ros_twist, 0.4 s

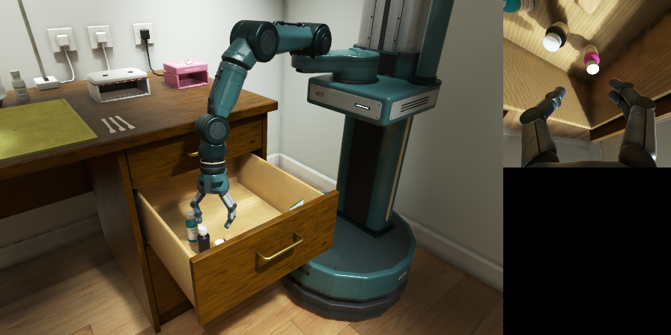R 587 34 560, 15 17 -97, -66 75 3, 59, tips 0 -37 122, 10 36 123, -10 36 123. Camera 909 632 1062, -52 -71 -47, -80 60 -1

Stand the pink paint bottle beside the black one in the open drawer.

twist: {linear: {x: 0.031, y: -0.046, z: 0.114}, angular: {x: 0.00, y: 0.00, z: 0.00}}
gripper: {position: 0.061}
thumb: {thumb_x: 0.000, thumb_y: 0.000, thumb_z: 0.000}
index: {index_x: 0.000, index_y: 0.000, index_z: 0.000}
middle: {middle_x: 0.000, middle_y: 0.000, middle_z: 0.000}
